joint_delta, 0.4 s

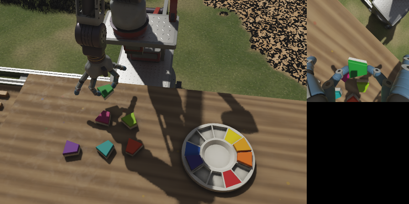R joints 6 19 137 0 25 -137, 638 -37 921, 0 0 -100, -67 74 0, 126, tips 18 -98 131, 18 104 128, -18 29 147, -18 -29 147. Torso joints 430. Camera 1249 227 1716, -57 -7 -82, -12 99 0

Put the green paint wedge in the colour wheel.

R403503471510527755500t500500501i500500500m500485496r500514496
